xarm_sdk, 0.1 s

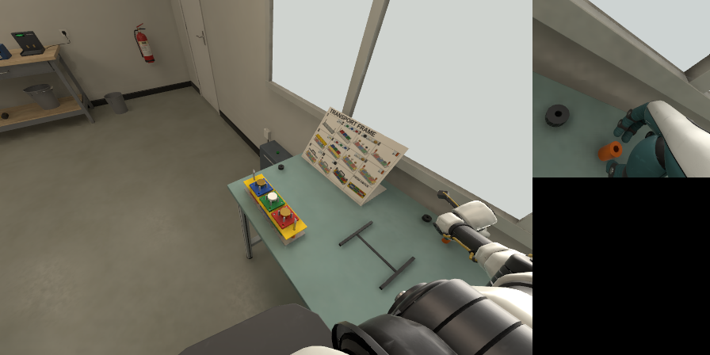R 154 -826 868, 0 0 -100, -9 -100 0, 32, tips 15 23 124, 23 71 126, 6 70 125, -10 40 66, -21 39 59. Base. Head -22 45. Camera 64 -38 1558, 66 -26 -71, -37 -93 0
arm.set_servo_cartesian([154.1, -825.9, 868.5, -179.9, -0.1, -5.3])
arm.set_gripper_position(287)
arm.move_thumb(14.7, 23.3, 124.1)
arm.move_index(23.4, 70.9, 125.6)
arm.move_middle(6.0, 70.5, 125.4)
arm.move_ring(-9.7, 40.0, 66.0)
arm.move_little(-21.3, 38.8, 59.5)
base.move(0.0, 0.0, 0.0)
head.move(-21.9, 45.0)

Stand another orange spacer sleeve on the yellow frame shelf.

arm.set_servo_cartesian([154.8, -825.9, 855.2, -180.1, 0.0, -5.6])
arm.set_gripper_position(286)
arm.move_thumb(14.5, 23.2, 124.3)
arm.move_index(23.4, 71.1, 125.6)
arm.move_middle(6.0, 70.6, 125.5)
arm.move_little(-21.1, 38.8, 59.6)
